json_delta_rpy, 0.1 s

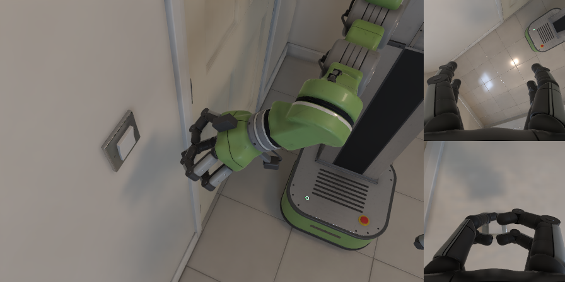R 623 -428 1189, 18 -73 -66, 97 23 1, 0, tips 0 0 147, 18 11 109, -18 11 108, -18 -11 108. L 630 -36 1307, 4 -27 -96, -82 55 -19, 126, tips 18 74 147, 18 -74 147, -18 -74 147, -18 74 147. Camera 883 -266 1716, -48 -22 -85, -41 91 0

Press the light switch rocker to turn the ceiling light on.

{"right": {"position": {"x": -0.9, "y": 0.9, "z": 0.0}}, "left": {"position": {"x": 0.1, "y": 0.0, "z": -0.5}}}
